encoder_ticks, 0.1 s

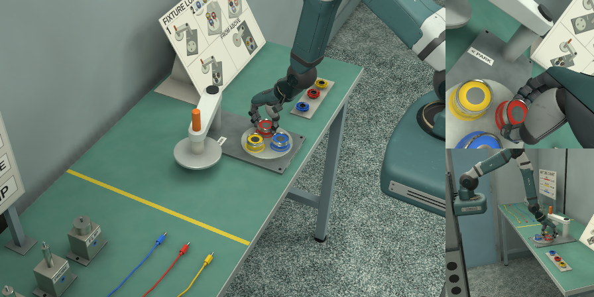R joints 14 54 116 -24 0, 541 -102 896, -7 2 -100, 97 -24 -7, 40, tips 15 18 124, 21 73 125, 4 73 126. Torso joints 803. Base. Camera -50 1098 1989, 39 -64 -66, -86 -52 -1
2205,2664,3371,1780,2047,40,15,18,124,21,73,125,4,73,126,803,0,0,2048

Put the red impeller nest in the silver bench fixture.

2205,2664,3371,1780,2047,45,15,14,124,21,76,125,3,76,126,803,0,0,2048
